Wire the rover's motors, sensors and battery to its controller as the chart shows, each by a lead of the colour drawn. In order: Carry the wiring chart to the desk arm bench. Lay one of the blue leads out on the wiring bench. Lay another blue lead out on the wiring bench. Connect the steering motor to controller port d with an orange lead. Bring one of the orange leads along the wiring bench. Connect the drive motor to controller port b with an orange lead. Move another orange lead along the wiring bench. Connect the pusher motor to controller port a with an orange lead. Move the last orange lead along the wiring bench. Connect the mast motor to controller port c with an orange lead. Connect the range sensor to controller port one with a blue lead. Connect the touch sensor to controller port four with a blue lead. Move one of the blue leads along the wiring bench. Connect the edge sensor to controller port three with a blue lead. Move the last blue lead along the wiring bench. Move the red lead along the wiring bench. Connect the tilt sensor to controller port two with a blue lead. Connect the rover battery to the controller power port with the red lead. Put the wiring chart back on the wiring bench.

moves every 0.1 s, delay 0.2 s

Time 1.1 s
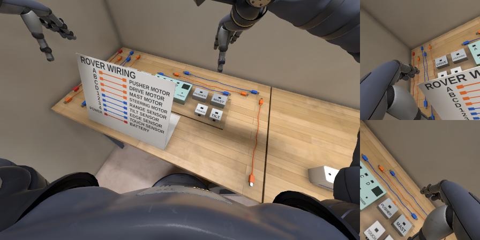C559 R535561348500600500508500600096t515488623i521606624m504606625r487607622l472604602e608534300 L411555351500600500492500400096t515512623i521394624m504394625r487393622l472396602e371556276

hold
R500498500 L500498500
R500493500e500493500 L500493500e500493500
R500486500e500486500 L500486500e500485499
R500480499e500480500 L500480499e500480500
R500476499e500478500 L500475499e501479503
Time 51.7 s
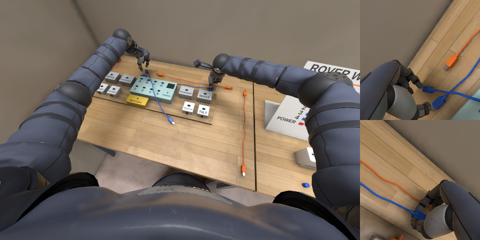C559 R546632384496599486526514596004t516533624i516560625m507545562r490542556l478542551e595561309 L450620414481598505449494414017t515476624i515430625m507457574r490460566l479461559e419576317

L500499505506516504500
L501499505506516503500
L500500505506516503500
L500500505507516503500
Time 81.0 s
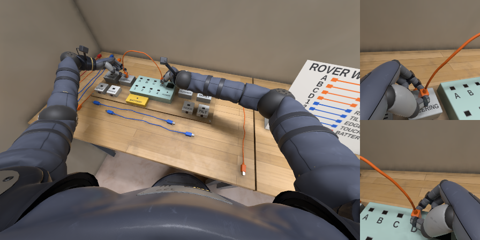C558 R480617384433570523530498595002t518535624i516558625m507545563r490543556l478541551e576577312 L425617396569570485476502403002t518464623i516440625m507455563r490457556l478459551e405588305

hold
hold
R499506500499500499500t501531485i506468483 L500506500499500500500t501471486i505530485m500500499
R500500500500500500500t500522492i503478491 L500500500500500500500t500480492i503521492
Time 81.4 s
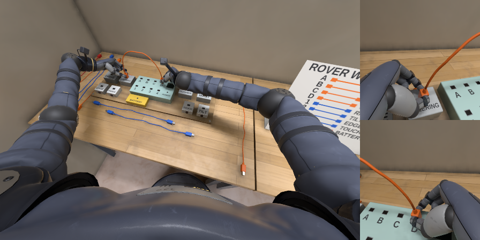C558 R480617384433570523530498595002t518535624i516559625m507545562r490543556l478541551e576577312 L426617396570570485477503403002t518464623i516440625m507455563r490457556l478459551e405588305

R500500500t500508498i501492498 L500499499t500493498i501507498m500501500
R500499500t500499500i496501500 Lt501500500i500499500m500500501
Rt499499499i492502499 Lt501502500i500498500
Rt501497499i497502499 Lt501503500i500498500
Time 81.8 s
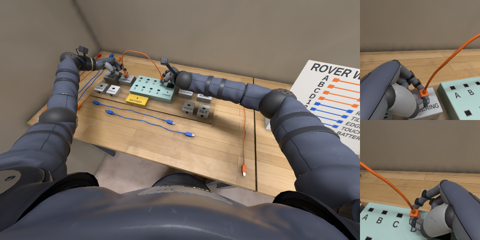C559 R481616383432570523530498595004t518533624i521559626m507545562r490543556l478541551e577577311 L426617395570570485477503403003t517465624i516439625m507455563r490457556l478459551e405589303

Rt501497500i499503500 Lt500504500i500497500
R500500500501500500500t499495501i498506500m500499505r500500503l500500503 Lt500503500
Rt498496501i499504500m500497505r500499504l500499503 Lt500504500m500500501r500501501l500501501
Rt498498500m499499508r500498507l501498506 Lt499503500m500501505r500501502l501503503
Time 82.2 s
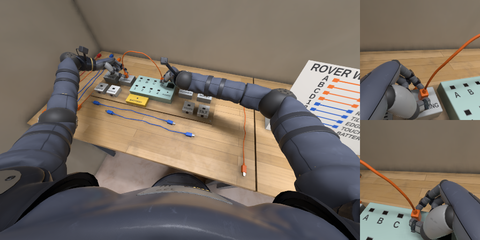C559 R481616383433570523530498595009t518530624i516563626m507545563r490543556l478541551e577577311 L426617395570570485477503403009t518469624i516435625m507455563r490457556l478459551e405589302

Rr500499504l500499503 Lt498503500i499500500m500502508r500502506l501502505
Rt499500500m500500504r500501503l500500503 Lm500501508r500501504
Rm500500502r500500502l500500502 Lm500501504
Rm500500502 Lm499500502r500502503l500499503
